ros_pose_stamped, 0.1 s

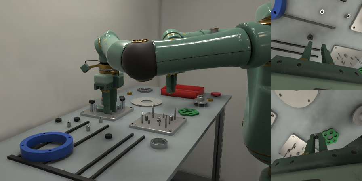R 471 -127 915, -1 0 -100, -57 -82 1, 12. L 555 225 917, 0 0 -100, 0 -100 0, 28. Base. Camera 64 981 1195, 45 -86 -24, -89 -46 0
right_pose: {position: {x: 0.4712, y: -0.1268, z: 0.9154}, orientation: {x: 0.954, y: -0.300, z: -0.002, w: 0.002}}
right_gripper: {position: 0.0119}
left_pose: {position: {x: 0.5550, y: 0.2250, z: 0.9165}, orientation: {x: -1.000, y: -0.002, z: 0.000, w: 0.001}}
left_gripper: {position: 0.0279}
base: {forward: 0.0000, left: 0.0000, turn_left: 0.000}

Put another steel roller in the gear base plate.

right_pose: {position: {x: 0.4759, y: -0.0829, z: 0.9168}, orientation: {x: 0.954, y: -0.300, z: -0.001, w: -0.001}}
right_gripper: {position: 0.0000}
left_pose: {position: {x: 0.5547, y: 0.2248, z: 0.9167}, orientation: {x: -1.000, y: -0.002, z: 0.000, w: 0.001}}
base: {forward: 0.0001, left: -0.0001, turn_left: 0.000}
